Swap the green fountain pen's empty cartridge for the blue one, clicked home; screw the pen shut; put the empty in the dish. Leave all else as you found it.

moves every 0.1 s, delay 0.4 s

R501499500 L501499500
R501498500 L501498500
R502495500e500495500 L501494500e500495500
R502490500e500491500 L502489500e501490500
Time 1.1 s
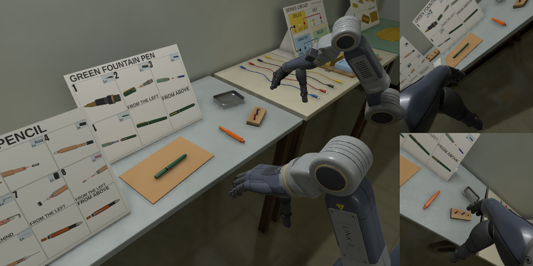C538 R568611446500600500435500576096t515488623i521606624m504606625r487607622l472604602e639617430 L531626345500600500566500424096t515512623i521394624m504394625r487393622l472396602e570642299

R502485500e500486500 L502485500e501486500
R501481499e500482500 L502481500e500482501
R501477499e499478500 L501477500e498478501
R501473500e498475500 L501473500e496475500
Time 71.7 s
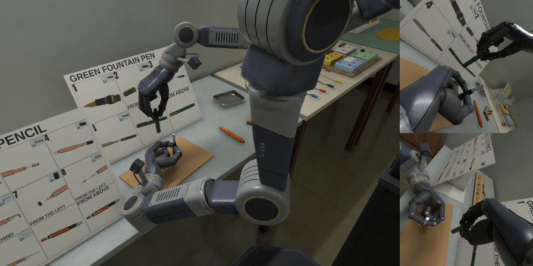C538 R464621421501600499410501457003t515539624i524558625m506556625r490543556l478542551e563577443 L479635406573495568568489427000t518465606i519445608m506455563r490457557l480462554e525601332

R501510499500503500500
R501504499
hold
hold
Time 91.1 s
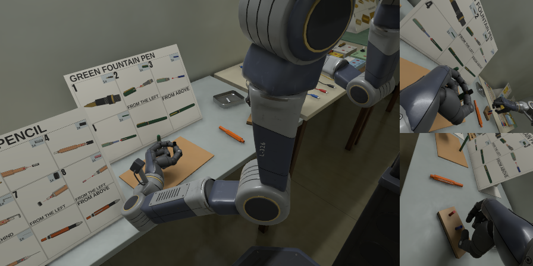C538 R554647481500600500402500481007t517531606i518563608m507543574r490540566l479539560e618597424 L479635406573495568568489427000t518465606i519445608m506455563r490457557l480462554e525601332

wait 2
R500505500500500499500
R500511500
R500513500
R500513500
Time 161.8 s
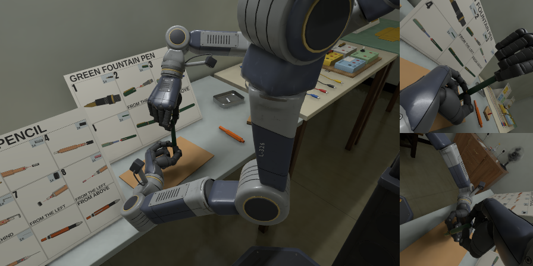C538 R476617405500600493464493407001t517534606i519557608m506543570r490540562l479540556e558576438 L479635406573495568568489427000t518465606i519445608m506455563r490457557l480462554e525601332

R502500500501527498500i504482487m500500497r500501498l500501498
R501500500500527498500
R501500500500527498500
R502500500500527498500m500501499r499501499l500500499
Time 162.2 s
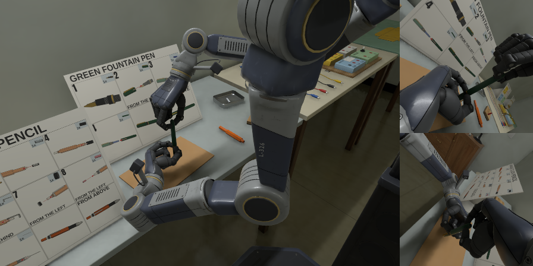C538 R476618405500600493430494429001t517534606i519557608m506543567r490540559l479541554e568584436 L479635406573495568568489427000t518465606i519445608m506455563r490457557l480462554e525601332

R502500500500528498500
R502500500500528498500
R502500500500527498500m500501499r500501499
R502500500500527498500
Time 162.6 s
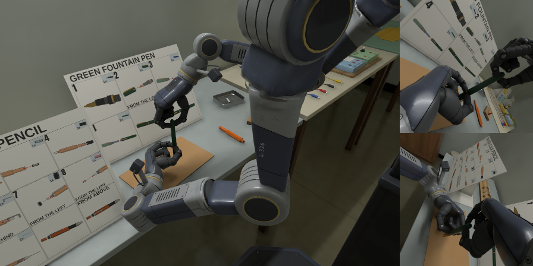C538 R476618405500600493407497463001t517534606i518557608m506543564r491541557l478542552e573589432 L479635405573495568568489427000t518465606i519445608m506455563r490457557l480462554e525601332

R501500500501528498500
R501500500501528498500
R502500500500528498500e487496495
R502500500500526498500
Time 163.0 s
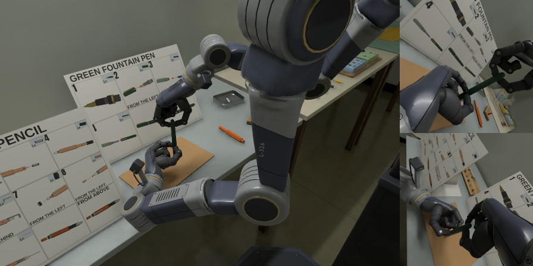C538 R477618406500600493400500504001t517534606i518557608m506544563r490542556l478541551e575592427 L479635405573495568568489427000t518465606i519444608m506455563r490457557l480462554e525601332

R502499500500520499500t506517491i504484489r500501500
R502499500500513499500t506514493i503486491r500501499
R501499500500499500500t506516491i503485489
hold
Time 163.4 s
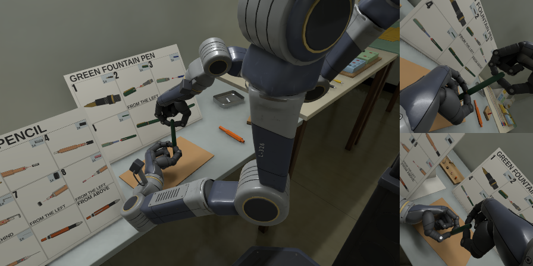C538 R477618406500600493410503544001t515534606i519556608m506545562r490542556l478541551e572592424 L479635405573495568567489427000t518465606i519444609m506455563r490457557l480462554e525601332

hold
hold
hold
R502499499500505500500
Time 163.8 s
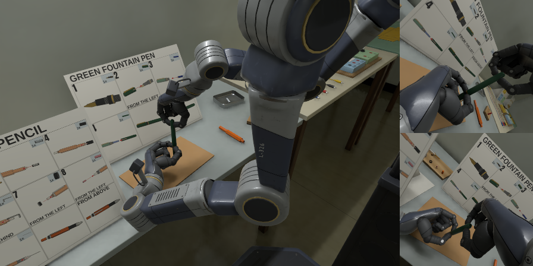C538 R477618406500600493418504557001t516534606i519556608m506545562r490543555l478541551e569591422 L479635405573494568567489427000t518465606i519444609m506455563r490457557l480462554e525601332

R502499499500509500500
R501499500500510500500t505518490i503483488
R501500500500510499500t506518489i503482487
R501500500500507499500
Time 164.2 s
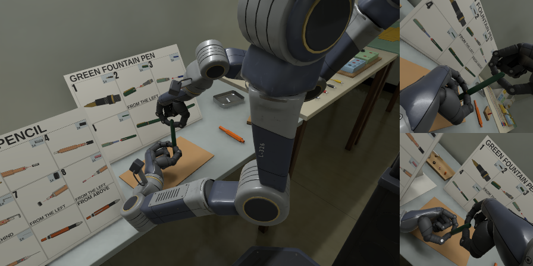C538 R477618406499600493420504559001t516534606i520556608m506545562r490543555l478541551e569591422 L479635405573495568568489427000t518465606i519444609m506455563r490457557l480462554e525601332

Ri504483488
hold
hold
hold
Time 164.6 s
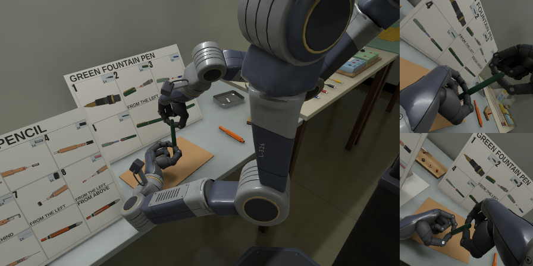C538 R477618406499600493428504569001t516534606i519556608m506545562r490543555l478541551e566590421 L479635405573495568567489427000t518465606i519444609m506455563r490457557l480462554e525601332

R502499500
R502499501
hold
hold
hold
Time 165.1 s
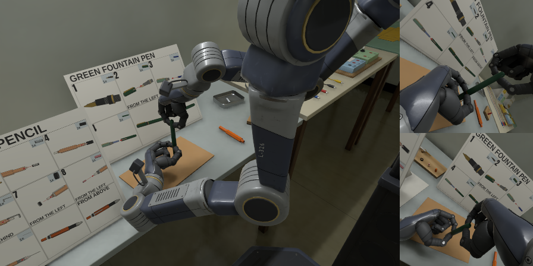C538 R477618406499600493428504569001t516534606i519556608m506545562r490543555l478541551e566590421 L479635405573494568567489427000t518465606i519444609m506455563r490457557l480462554e525601332

Rt503510495i502491494
Rt499500500i500499500
Rt500498500i500501500
Rt500497500i500503500
Rt501496500i500504500
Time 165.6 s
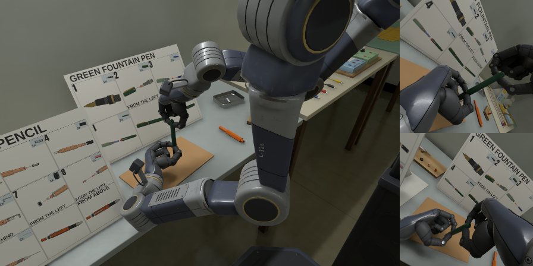C538 R477618406500600493428504569001t517534606i519556608m506545562r490543555l478541551e566590421 L479635405573495568567489427000t518465606i519444609m506455563r490457557l480462554e525601332

Rt500492501i499509500m500499503r500499502l500499501
Rm500499506r500498506l501497503
Rt501498500m500500507r500499504l501498505
Rt501501499m500500506r500497504
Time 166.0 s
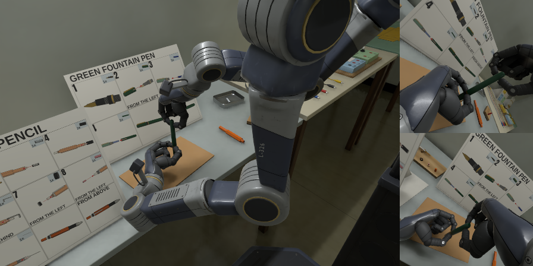C538 R477618406500600493428504569006t516531606i519559608m506545562r490543555l478541551e566590421 L479635405573495568568489427000t518465606i519445609m506455563r490457557l480462554e525601332

Rm500500506r500499505
R501494500l500501503
R501484501
R504474504m500500501r500500502l500500503
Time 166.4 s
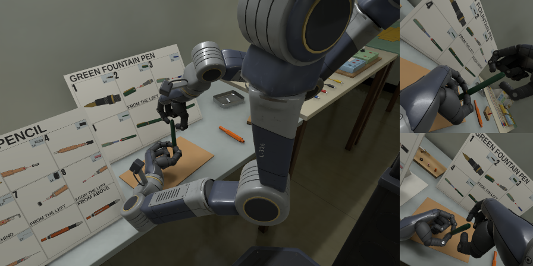C538 R477618406500600493428504570014t517526607i518566608m506544569r490542560l479539555e566590421 L479635405573495568568489427000t518465606i519445609m506455563r490457557l480462554e525601332

R511469508
R522472513501500500500
R534481518502500500500
R543488521 L501500500498500502500
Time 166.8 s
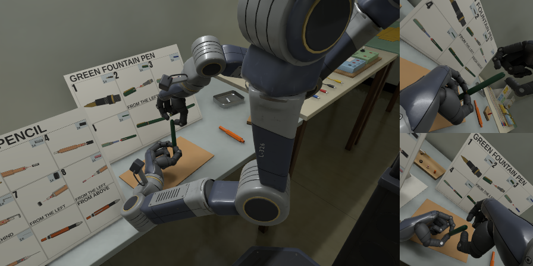C538 R477613407499600493428504569013t517527606i517567608m506544573r490540565l478540558e565589421 L479635405573495568568489427000t518465606i519445609m506455563r490457557l480462554e525601332

R546491522502500500500 L500501499494500507500
R546492522 L498503499489500512500
R546492521502500499500 L496504499485500516500
R544492521502500499500 L495505498482499518500
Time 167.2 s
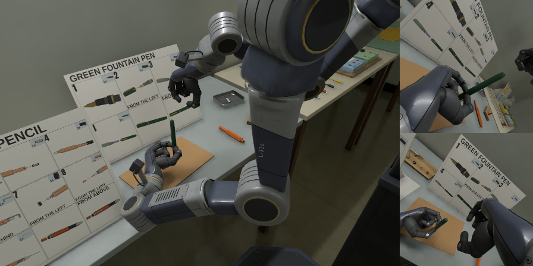C538 R491602414499600495428503570013t517527606i517567608m506544574r490540566l478539559e572592423 L479635406573496568568489427000t518465606i519445609m506455563r490457557l480462554e525601332

R541492521502500499500 L495505498480499520500
R536492518502500499500 L495505498479499521500
R529494514 L496506499479499522500
R520496510 L497507499479500522500
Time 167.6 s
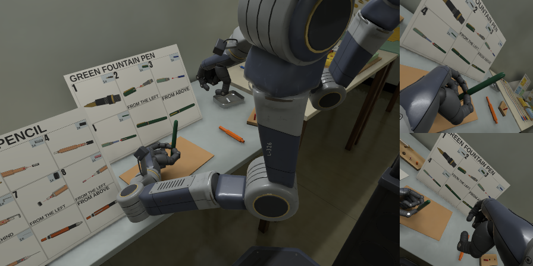C538 R510599424499600497428501570013t517527606i517567608m506544574r490540566l478539559e588598420 L477638405570526566570489430000t518465606i519445609m506455563r490457557l480462554e531601336

R512497506501500500500 L497507499479500521500
R506498502 L497508500480500521500e519495507
L497509501480499522500
L497510500480499521500
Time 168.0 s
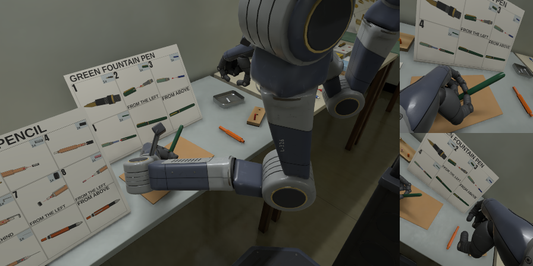C538 R522596430499600499428500570013t517527606i517567608m506544574r490540566l478539559e595600416 L475642404557562555574491433000t518465606i519444609m506455563r490457557l480462554e537600339

L498512500480500520500
L498513500483500518500
L499513500487499515500
L500512500490499510500
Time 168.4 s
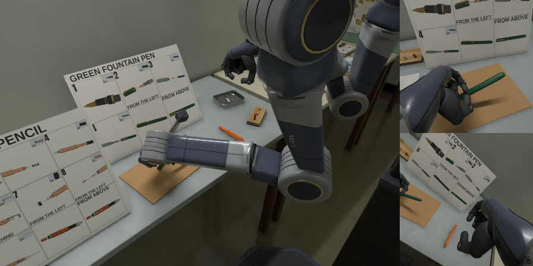C538 R524596431499600500428500569013t517527606i517567608m506544574r490540566l478539559e598600414 L472647403532589532577495436000t518465606i519444609m506455563r490457557l480462554e545598341

L501509500494500506500
L501505500497500503500
hold
hold
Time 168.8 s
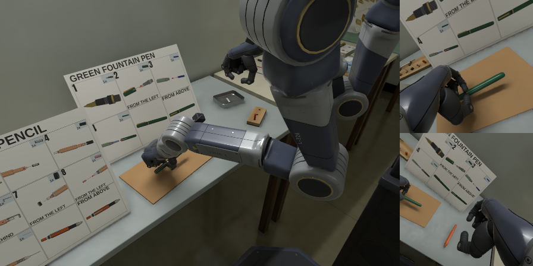C538 R524596431499600500428500569013t517527606i517567608m506544574r490540566l478539559e597600414 L470653403508599510578500437000t518465606i519444609m506455563r490457557l480462554e551596341

L501500499
hold
hold
hold
